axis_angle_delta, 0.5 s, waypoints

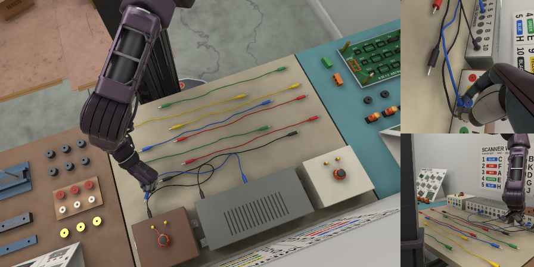R 59 -548 63, 0 -61 -79, 100 0 0, 1, tips 13 30 104, 13 50 106, 5 37 57, -8 35 50, -18 34 45. Base. Camera 299 -653 965, -12 34 -93, 98 21 -5

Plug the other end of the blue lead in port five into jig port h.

position: 1.2 -0.8 -0.2; rotation: 0.00 0.00 1.00 18.8; gripper: 0.0; thumb: 0.0 0.6 -0.1; index: 0.1 -0.6 -0.1; middle: 0.0 0.0 0.0; ring: 0.0 0.0 0.0; little: 0.0 0.0 0.0
base: 0.0 0.0 0.0
